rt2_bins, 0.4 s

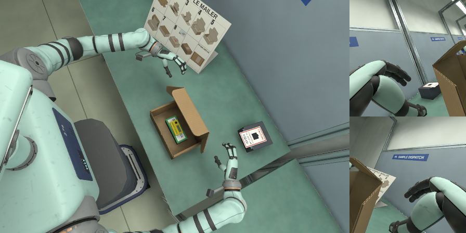R 504 -190 208, 14 76 -64, 64 42 64, 51, tips 13 7 105, 17 71 105, 3 72 105. L 506 188 205, 13 -77 -63, -64 42 -64, 52, tips 13 -7 105, 17 -71 105, 3 -71 105. Base. Camera 200 -178 971, 26 24 -94, 88 -46 12

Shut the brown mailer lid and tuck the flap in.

0 120 177 129 128 128 128 92 128 128 128 128 128 128 128 128 128 119 79 128 128 128 128 90 128 128 128 128 128 128 128 128 128 128 128 128
